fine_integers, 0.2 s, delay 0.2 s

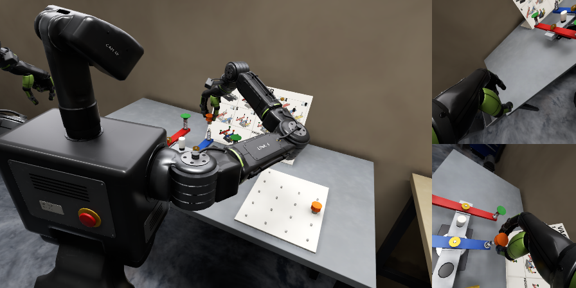R 544 -115 203, 0 0 -100, 56 83 0, 26, tips 14 25 124, 23 66 126, 7 66 125, -10 43 56, -22 42 50. L 332 422 265, 0 0 -100, -94 34 0, 20, tips 15 -22 124, 15 -71 125, 7 -44 74, -10 -40 66, -21 -39 60. Base. Camera -359 -344 660, 83 18 -53, 25 -97 6
54389,-11510,20313,-9247,-30011,62,2611,1444,2522,12436,2345,6616,12557,654,6650,12548,-1000,4301,5580,-2189,4163,5049,33211,42199,26480,18066,-25658,7,2039,1517,-2217,12406,1530,-7142,12526,664,-4371,7386,-986,-4006,6615,-2105,-3947,5962,0,0,0

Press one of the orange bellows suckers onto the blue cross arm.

54376,-11575,19367,-9267,-30011,24,1132,1505,3634,12209,2256,6062,12429,642,6069,12357,-1012,4326,5571,-2118,4082,5115,33214,42140,26509,18067,-25661,4,2027,1450,-2225,12407,1510,-7181,12510,661,-4350,7389,-990,-3998,6615,-2077,-3951,5967,-6,-4,1
